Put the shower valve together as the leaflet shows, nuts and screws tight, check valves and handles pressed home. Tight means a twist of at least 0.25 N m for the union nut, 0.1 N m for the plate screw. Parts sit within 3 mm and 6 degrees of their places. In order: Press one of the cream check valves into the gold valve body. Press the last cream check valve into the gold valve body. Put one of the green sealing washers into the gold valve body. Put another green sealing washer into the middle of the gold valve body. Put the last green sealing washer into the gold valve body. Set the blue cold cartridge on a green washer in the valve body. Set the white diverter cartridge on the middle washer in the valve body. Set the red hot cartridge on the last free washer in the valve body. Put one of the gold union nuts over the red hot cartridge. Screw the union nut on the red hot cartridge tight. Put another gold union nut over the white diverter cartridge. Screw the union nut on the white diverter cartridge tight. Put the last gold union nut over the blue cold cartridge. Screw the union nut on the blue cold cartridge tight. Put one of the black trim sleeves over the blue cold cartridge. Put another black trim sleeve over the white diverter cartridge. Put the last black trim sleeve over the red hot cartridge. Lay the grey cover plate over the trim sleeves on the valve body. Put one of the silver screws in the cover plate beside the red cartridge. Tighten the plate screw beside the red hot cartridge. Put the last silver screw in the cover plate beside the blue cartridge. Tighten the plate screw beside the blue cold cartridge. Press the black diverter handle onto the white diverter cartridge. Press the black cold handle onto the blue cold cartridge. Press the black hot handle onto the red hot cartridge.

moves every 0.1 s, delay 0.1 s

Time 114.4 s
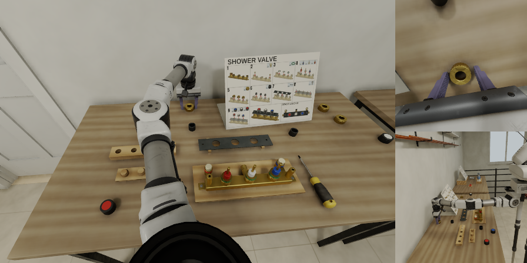C547 R488640416500600500401500490059e468578328 E494547

R500501500500500500503
hold
R500500500500500500475
hold
hold
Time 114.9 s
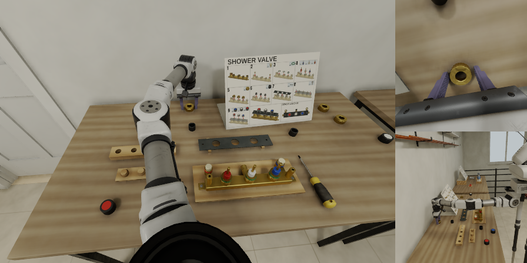C547 R488641416500600500401500490060e469578328 E494547

hold
hold
hold
hold
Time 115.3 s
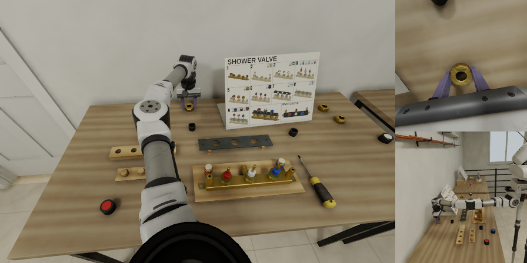C547 R488641416500600500401500490046e469578328 E494547

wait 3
R500490499
R500479499
R501465497
R502457494
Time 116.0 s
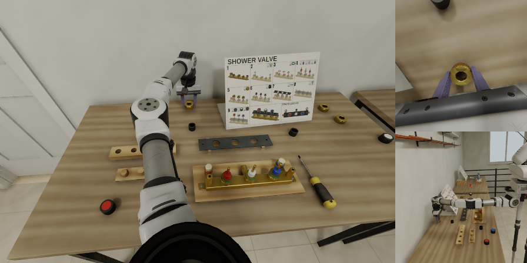C547 R488637416500600500401500490046e468576328 E494547

R505454485
R507456475
R510462464
R512467458
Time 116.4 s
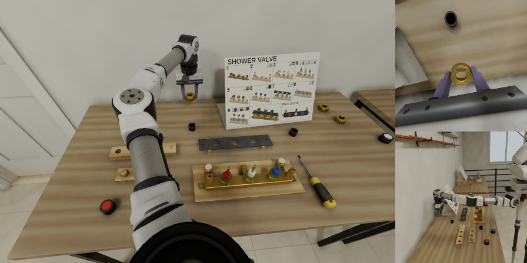C547 R490618409499600500401500490046e461567325 E494547

R512471455
R513472454
R514477452499498499500
R516483450499497499500
